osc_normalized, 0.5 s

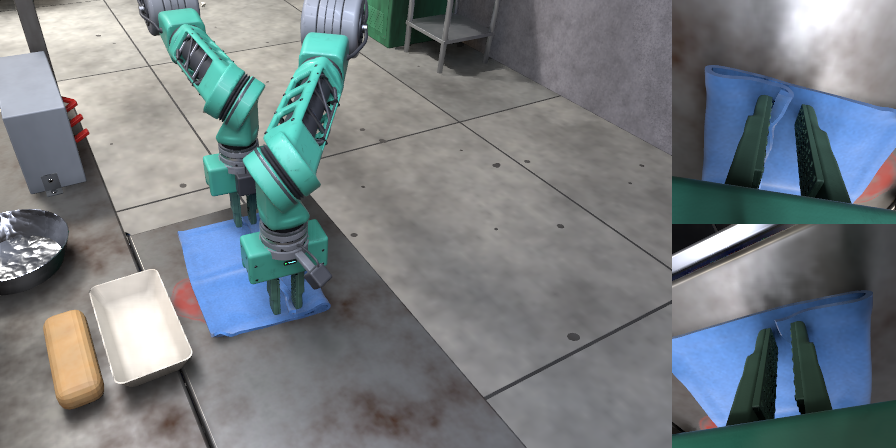R 433 179 936, 0 0 -100, -63 77 0, 14. L 597 318 936, 0 0 -100, 64 -77 0, 22. Base. Camera 1133 538 1561, -75 -21 -62, -29 96 3

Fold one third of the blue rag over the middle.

[0.001, 0.001, 0.006, 0.000, 0.000, 0.000, 0.22, -0.002, 0.000, 0.004, 0.000, 0.000, 0.000, 0.24, 0.000, 0.000, 0.000]
